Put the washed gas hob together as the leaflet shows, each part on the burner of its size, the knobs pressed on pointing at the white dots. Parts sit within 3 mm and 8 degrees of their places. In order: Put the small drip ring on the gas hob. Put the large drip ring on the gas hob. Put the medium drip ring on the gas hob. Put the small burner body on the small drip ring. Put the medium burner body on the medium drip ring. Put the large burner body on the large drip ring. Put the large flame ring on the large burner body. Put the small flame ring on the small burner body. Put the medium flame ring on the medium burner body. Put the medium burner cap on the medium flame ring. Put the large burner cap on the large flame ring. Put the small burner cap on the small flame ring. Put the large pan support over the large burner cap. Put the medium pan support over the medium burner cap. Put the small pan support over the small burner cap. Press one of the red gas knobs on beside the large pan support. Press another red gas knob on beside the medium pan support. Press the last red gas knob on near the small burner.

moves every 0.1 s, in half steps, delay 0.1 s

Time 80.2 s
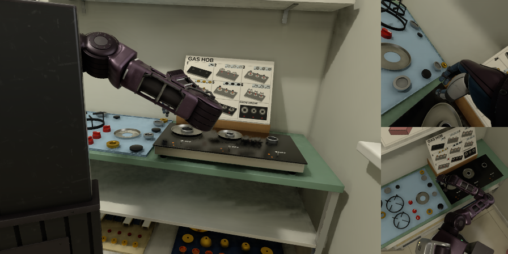C519 R478577504498599515472485595018t512524604i520554605m506555605r491534556l482533550e513549415

R410510488500462500500
R406514486498462501500
R402528487498462501500
R403540489501466502500
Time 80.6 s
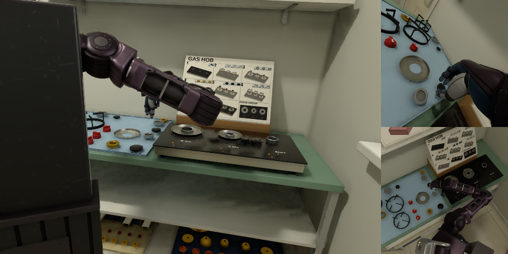C519 R461579501494599514449485585018t512524604i520554605m506555605r491534556l482533550e514547420

R417558490500472500500
R438570491500480500500
R465576495
R483574498501496502500
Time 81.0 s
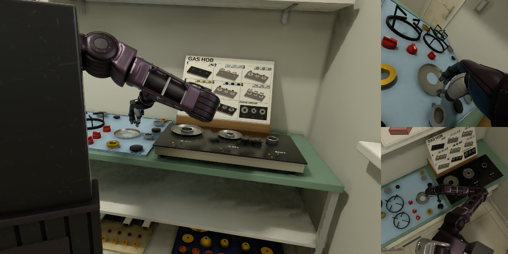C519 R446590499493599512435486575018t512524604i520554605m506555605r491534556l482533550e514548429

R493562501
R496550501
R497534500
R499524498
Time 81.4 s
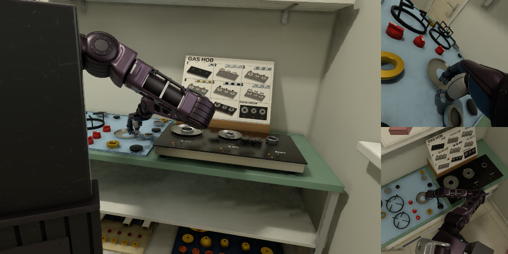C519 R445602499492599513435485574018t512524604i520554605m506555605r491534556l482533550e511553428

R499512498
hold
hold
Rt500504500i500494500m500495500
hold
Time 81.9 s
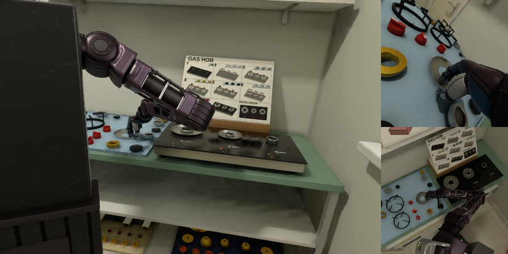C519 R445603498492599513435485574017t512524604i520554605m506555605r491534556l482533550e510554428

Ri500494500m500495500
Rt500504500i499494500m500495500
Ri500494500m500495500
R498504501t500504501i500494500m500495500
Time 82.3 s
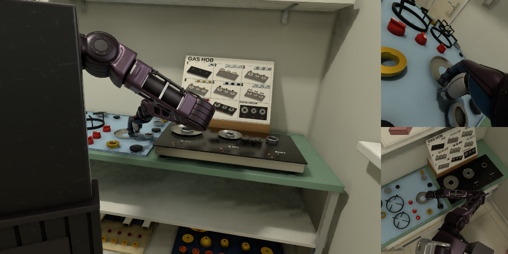C519 R445604498492599513435485574008t512528604i520548606m506549605r491534556l482533550e510554428

Rt500504500m500494500
Rt501506498i499495498m499497498
Rt503520491i496489495m499492495r500500498l501500498
Rt505532482i495483491m498487491
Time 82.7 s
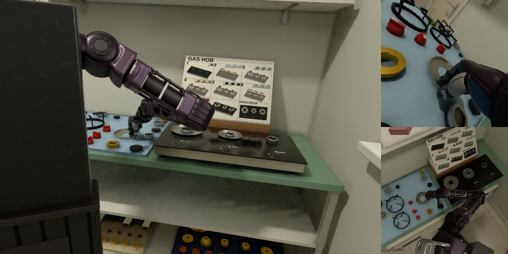C519 R445603499491599513435484574001t512530605i521544606m506544605r491534556l482533550e510555428

Rt506535479i494481490m499485491r500500497
Ri495481490m498485491l500500498
Rr500500498
Ri495482491r500500498l500500498
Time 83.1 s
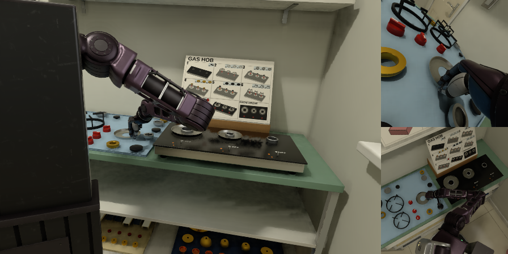C519 R445604499491599513435484574000t512532604i520542605m505543604r491534553l482533548e510555428

Rr500500498l501500498
hold
R499498498r500500498l500501498
R499488498
R500472500499498498500
R500456503t506534479r500501498l500501498
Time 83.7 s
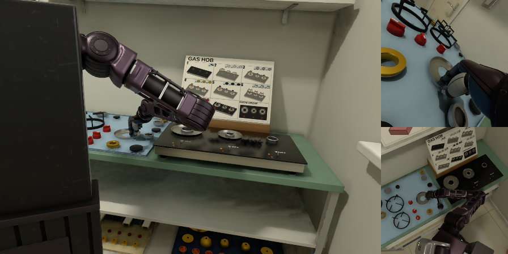C519 R445603498491599513435484574000t512532604i520542605m505543604r491534550l482534545e510554427

R501442504500498500500
R505430503501498502500
R514420504503496503500e519460498
R528412506503496503500t506532481i494481490m498483489r500501499
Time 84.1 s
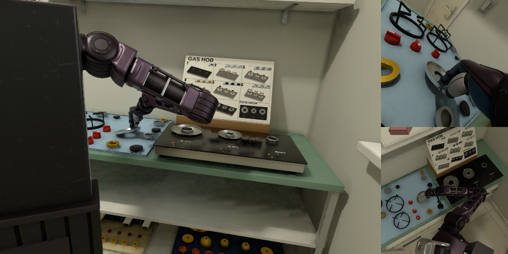C519 R446593499491599513434484573000t512534603i520543606m505544605r492535548l482535543e513548429

R548412508504498505500
R572422506504502505500
R591440501503508503500t507531482m498481488r500501500e496518441
R603460496501514502500e486536439
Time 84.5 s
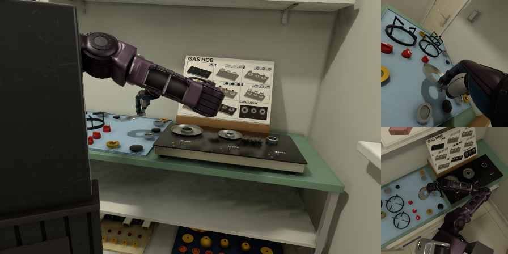C519 R455576500488598515434481572000t511534603i521542606m506545606r492535547l482535543e516543424

R609474491500518500500
R615484489500520500500
R618490486500524500500
R619494485500526500500
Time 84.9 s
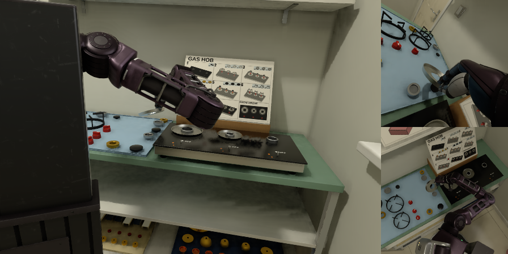C519 R475570499489598517441479578000t510534603i521542606m505545606r492536547l482535543e514548413

R617496482499528498500t510530482i494483491m498480487
R615498476499528498500
R613500475500530497500t511530482m498479486
R614500472500530497500
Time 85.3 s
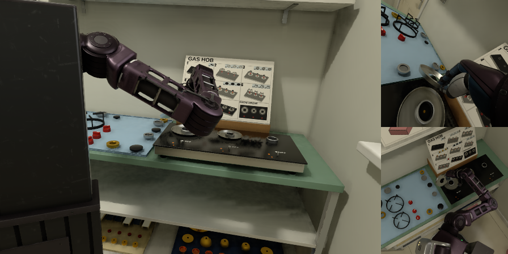C519 R498569496491598519456479587000t508535602i520541605m506545606r492536547l482535543e512549405

R614500472499532498500
R612502470499532498500e500492482
R611502471499532498500
R609500473500534497500t512530482m498479485
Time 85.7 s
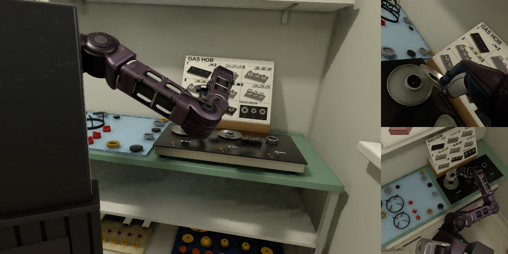C519 R520569491496598520474479594000t509535602i520541605m505545606r492536547l482535543e511549401

R610502470499534498500
R611506469499534498500
R612508466499532498500e503498513
R609508463500532497500e501506520
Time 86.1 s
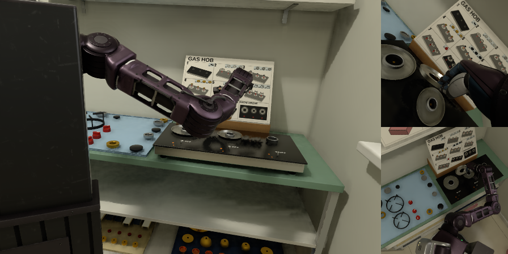C519 R541569486500598520494480598000t509535603i520541605m505545606r492536547l482535543e512547400

R605510461500532497500
R597510464499530498500t513530482i494482490m498478484
R590510468499526498500
R581508470499524498500
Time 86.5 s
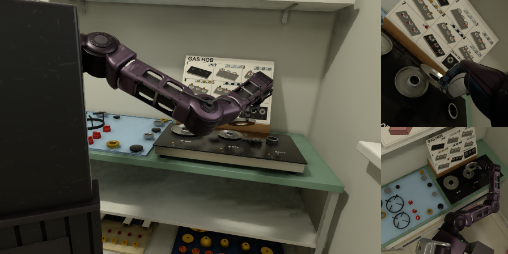C519 R562570479504598520514479597000t509535603i520541605m505545606r492536547l482535543e513547403

R571510473499520498500
R562508475499518498500
R554508477499516498500
R545506479500514497500
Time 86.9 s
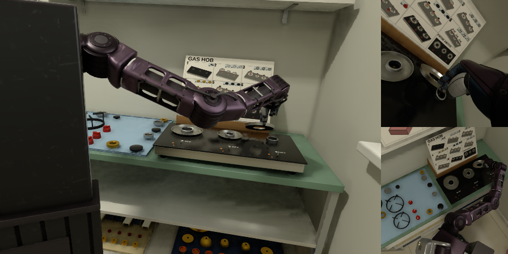C519 R577572474507598519526479594000t510535603i520541605m505545606r492536547l482535543e515543408

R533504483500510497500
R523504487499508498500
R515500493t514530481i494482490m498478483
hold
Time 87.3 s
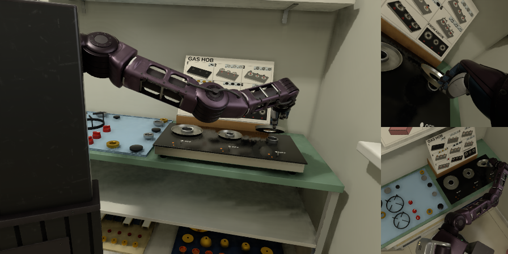C519 R585573470509598519533479592000t510535603i520541605m505545606r492536547l482535543e517541411

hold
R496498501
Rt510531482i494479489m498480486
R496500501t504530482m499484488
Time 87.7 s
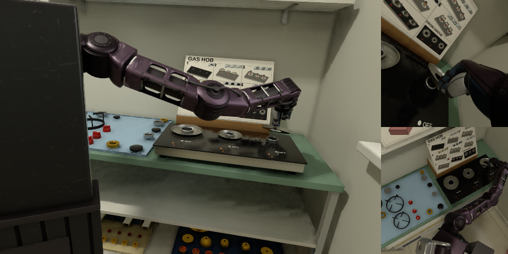C519 R586573470509598518534480592000t518534603i520543606m505541603r492536547l482535543e517540412

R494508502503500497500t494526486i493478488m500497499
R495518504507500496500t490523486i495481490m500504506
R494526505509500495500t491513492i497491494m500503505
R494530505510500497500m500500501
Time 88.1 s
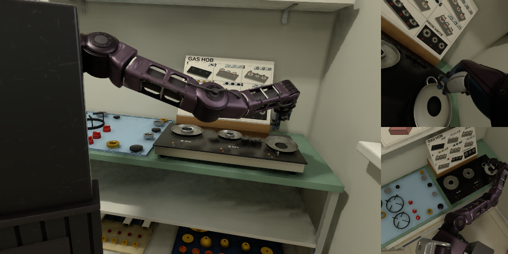C519 R586575470510597520533477591000t528551595i517533602m504528595r492536547l482535543e516542412

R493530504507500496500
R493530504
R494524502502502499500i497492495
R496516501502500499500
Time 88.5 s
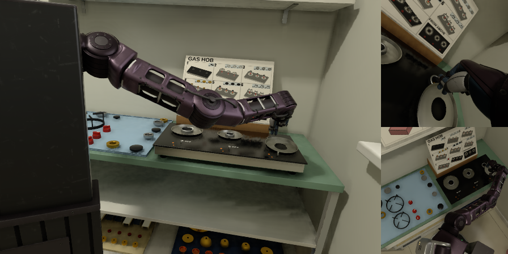C519 R585581471512596525533472590000t528551595i517533601m504528597r492536547l482535543e514546412

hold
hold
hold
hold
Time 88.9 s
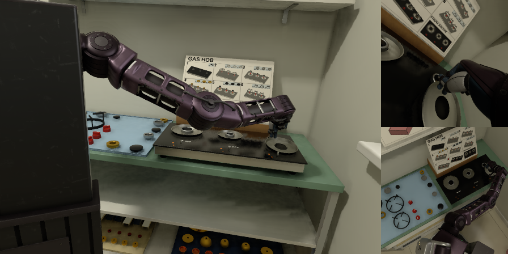C519 R585583471513596526533471590000t528552595i517533601m504528597r492536547l482535543e514547412

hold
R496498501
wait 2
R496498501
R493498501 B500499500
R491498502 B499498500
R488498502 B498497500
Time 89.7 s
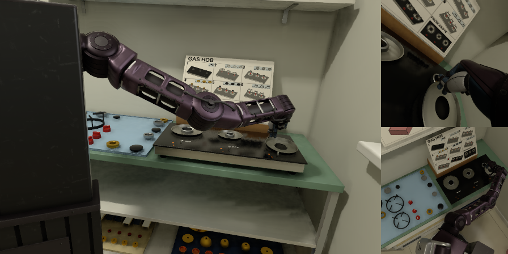C519 R585583471513596526533471590000t528552595i517533601m504528597r492536547l482535543e514548412

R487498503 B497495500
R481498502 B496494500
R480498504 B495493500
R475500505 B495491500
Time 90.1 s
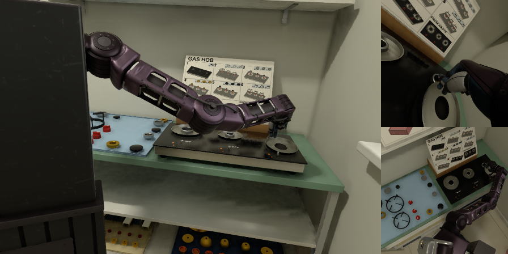C519 R585583471513596526533472590000t528552595i517533601m504528597r492536547l482535543e515549410

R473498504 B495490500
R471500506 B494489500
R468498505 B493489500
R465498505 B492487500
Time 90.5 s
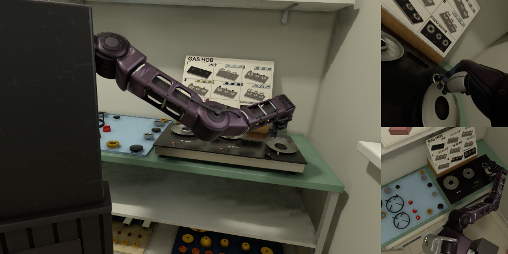C519 R585583471513596526533471590000t528552595i517533601m504528597r492536547l482535543e517552405

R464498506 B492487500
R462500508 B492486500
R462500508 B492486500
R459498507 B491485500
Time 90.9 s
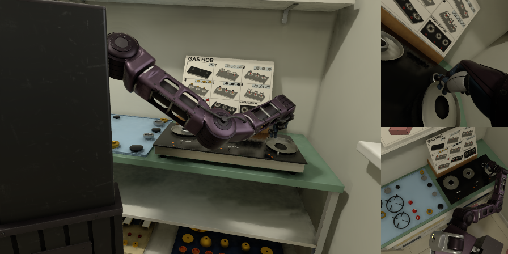C519 R585583471513596526533471590000t528552595i517533601m504528597r492536547l482535543e521555400

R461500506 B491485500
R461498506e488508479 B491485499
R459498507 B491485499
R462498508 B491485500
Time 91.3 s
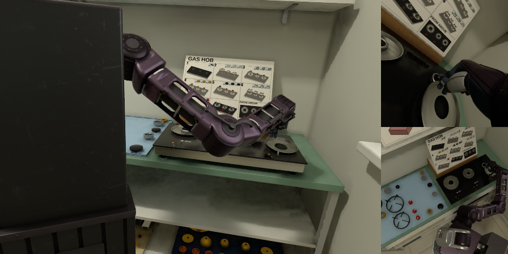C519 R586583470513596526533471590000t528552595i517533601m504528597r492536547l482535543e525558395

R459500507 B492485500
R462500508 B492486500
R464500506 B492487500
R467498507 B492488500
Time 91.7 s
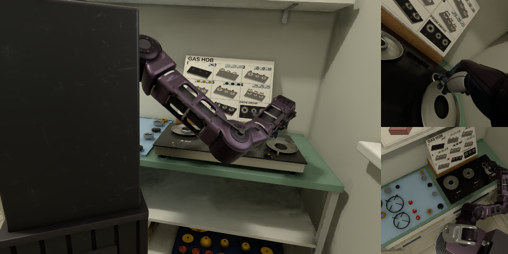C519 R586583471513596526533471590000t528552595i517533601m504528597r492536547l482535543e529560390

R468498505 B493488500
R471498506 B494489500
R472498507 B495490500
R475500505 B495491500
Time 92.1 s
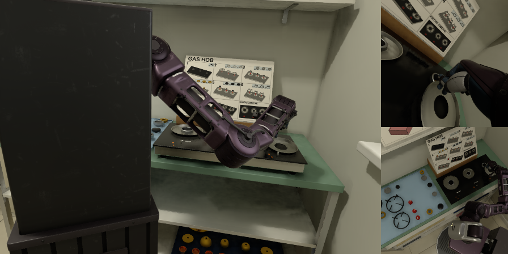C519 R586583470513596526533471590000t528552595i517533601m504528597r492536547l482535543e533561387

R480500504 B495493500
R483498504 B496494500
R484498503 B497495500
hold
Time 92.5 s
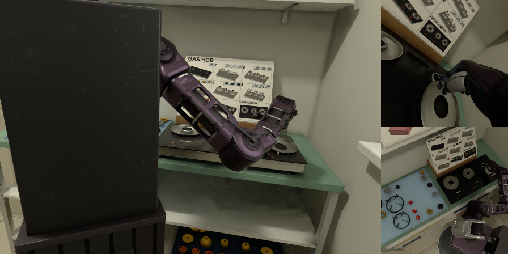C519 R586583470513596526533471590000t528552595i517533601m504528597r492536547l482535543e535563386

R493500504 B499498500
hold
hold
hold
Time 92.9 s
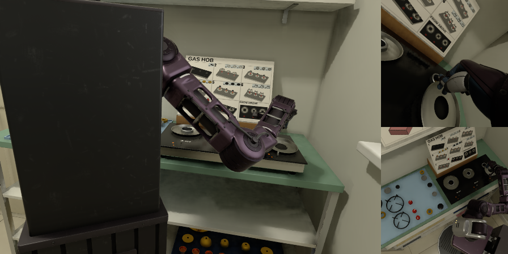C519 R586583471513596526533471590000t528552595i517533601m504528597r492536547l482535543e536563385

hold
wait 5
R498488501497498500500t490510494i498493496m500501500
R501480504496494501500t489505498i499496498m500503502r500501499
R502476509490486503500t488498503i500499500m501506505r500501498l500501499
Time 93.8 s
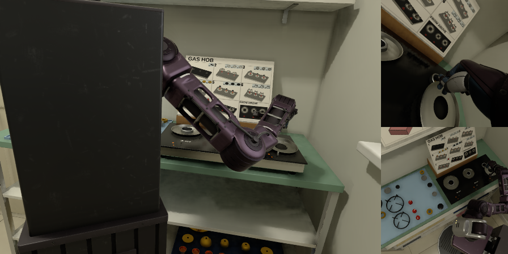C519 R586582471512596525532472590000t528551595i517533601m504528597r492536547l482535543e536563385

R504482512487480506500t491495504i500500501m501507505
R509486514484476505500t491491505i502504501m501509504r500499501l500500501
R510488515484476505500t489484506i502512502m502515504r500497506l501497503
R510492515483476504500t488477507i503517503m501518504r500497508l501497508
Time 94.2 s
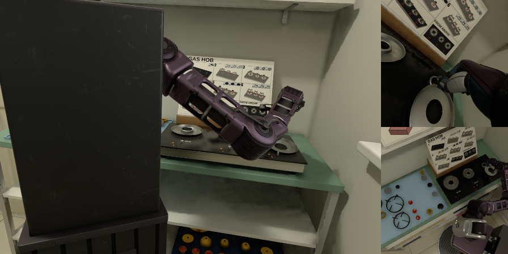C519 R587579472506598518521481596000t527547598i517535602m505537602r492536547l481536542e543556389

R509494514484476503500i502515503m500515502r500499505l501498506
R509498514483476501500i502518504r500500503
R508500516483476501500r500500502
R507504515480476501500t495496500l500500501
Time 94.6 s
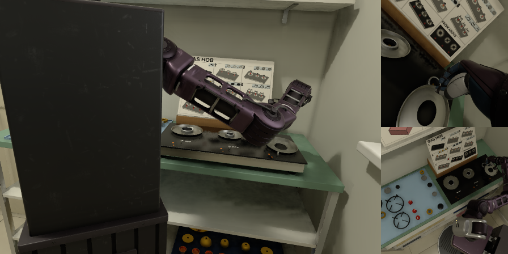C519 R589578474502600508505492600014t517526604i519551605m505554605r492534553l482533549e549549396

R507510515482478500500r500500502
R503522510486484499500l500500501
R499530508492490499500t499500500
R498532504494494499500
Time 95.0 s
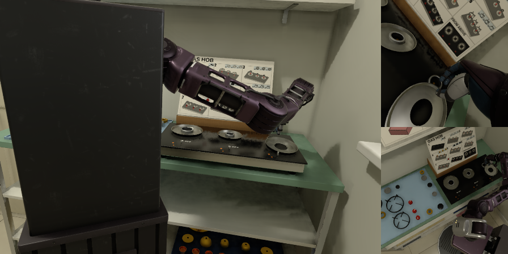C519 R590581476502600497492503600018t513524604i520554605m505555605r492534555l482533550e553544404

R498528501
R497522500
R497516500
hold
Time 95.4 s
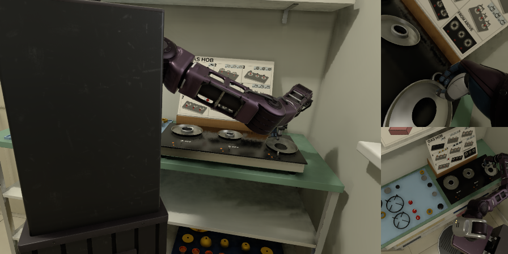C519 R591587476502600495490505599018t513524604i520554605m505555605r492534556l482533550e552545405

hold
hold
Rt500504500i500496500m500496500
hold
R496500501t500504500m500496500
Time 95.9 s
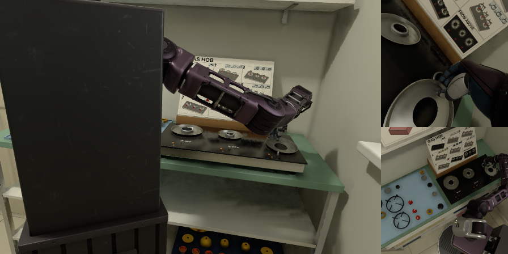C519 R591587476502600496490505599014t513526604i520553605m505553605r492534556l482533550e552546405

Rt500504500i500496500m500496500
Rt500504500i500496500m500496500
Rt500505500i500496500m500496500
Rt500505500i500496500m500496500
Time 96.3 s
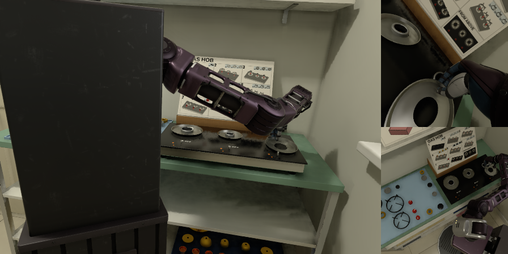C519 R590587476502600496490505599007t513529605i520548605m505549605r492534556l482533550e552546405

Rt500506500m500501500
Rt500507499i500501500m500501500
Rt501508497i499497498m500497498r500500499
R498502501t501514494i499494497m500493497r500500498l500500498
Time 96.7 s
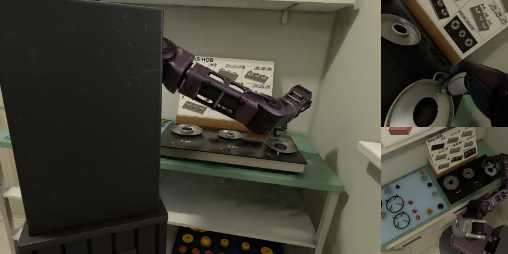C519 R590587476502600495490505599004t513532605i520547606m505549605r492534556l482533550e552546406

Rt502518492i498490497m499490496
Ri498491497r500500497l501500498
Rt502515494l501500498
R497496503504500499500m500492496r500500498
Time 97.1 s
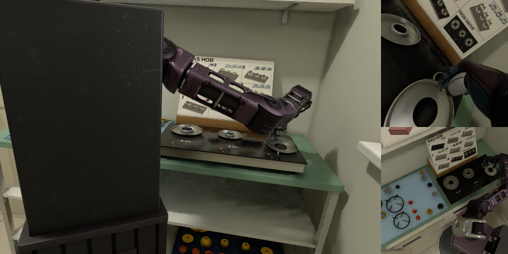C519 R590587476502600495490505599000t513535604i519546605m504546605r492534553l483533548e552546406

R498490504508500501500r500500498l500500498
R498484510511500501500r500500498l500500498
R495482517511500501500
R493484523510500500500r500500498l500500498
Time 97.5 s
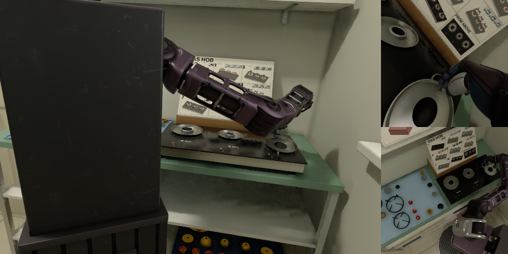C519 R591585477501600501490499600000t513535604i519545605m505546605r492534550l483533546e552547405

R494486528508500501500
R493490529506500501500
R493492529506500501500r500501499l500501499
R492494528
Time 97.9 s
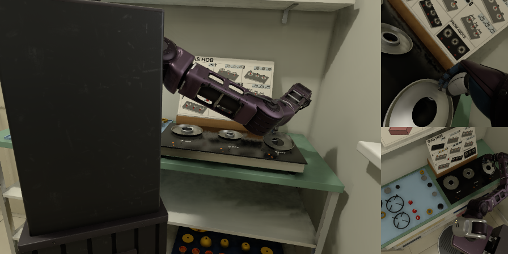C519 R590583483501600506490494599000t513535604i519545605m505546605r492534549l482533544e552547407

R493494529503500500500
R494494528r499501499l500501499
R494496528503502500500
R493498523
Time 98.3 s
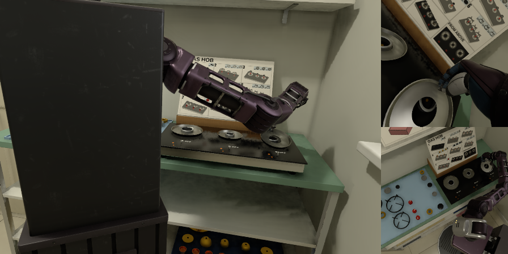C519 R589582488500600507490493599000t513535604i519545605m505546605r492535548l482534543e552546411

R494498521502500499500
R495498517
R496498514
hold
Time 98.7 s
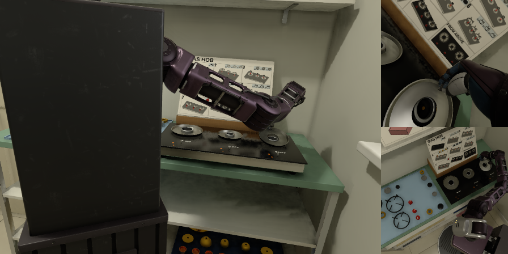C519 R589582492501600508491492599000t513535604i519545605m505546605r491535547l482535543e552546414

R497498505
hold
hold
hold
hold
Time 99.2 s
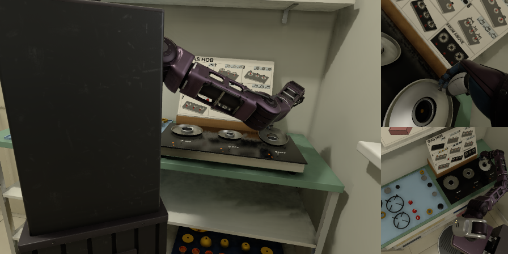C519 R589582493501600508491492599000t513535604i519545605m505546605r491535547l482535543e552546415

hold
R499500498
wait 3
R496504501497500500500
R497508503494500499500
R497512505493500501500
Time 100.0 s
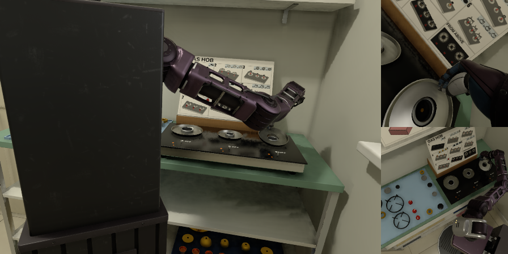C519 R589583492501600508491492599000t513535604i519545605m505546605r491535547l482535543e552546415

R497512505493500501500t501514494r500501499
R497514505494500499500
R497514505494500499500
R497514505494500499500
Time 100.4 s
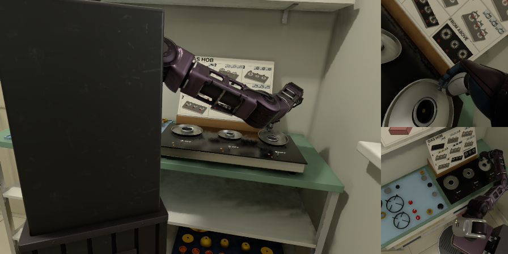C519 R589585493500600503491497600000t513535604i519546605m505546605r491536547l482535543e553545417

R497512505493500501500
R498512504492500499500
R497514505
R497514503494500499500
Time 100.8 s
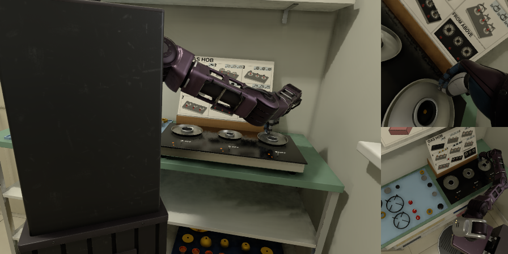C519 R589588494500600499491501600000t513535604i519546605m505546605r491536547l482535543e553544420

R497514503494500499500
R498508501
hold
hold
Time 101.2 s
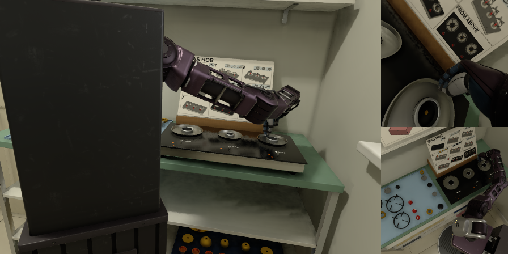C519 R589590494500600495491505599000t513536604i519546605m505546605r491536547l482535543e553544422

Rt501510496i499493497m499494497
Rt500503499i500498499m500498499
R497502500t500499500i500501500m500501500
Rt500497500i500503500m500503500
Rt500494500i500505500m500505500
Rt500490501i500507500m500507500r500499504l500500502
Rt500489501i500505500m500504500r500499503l500499503
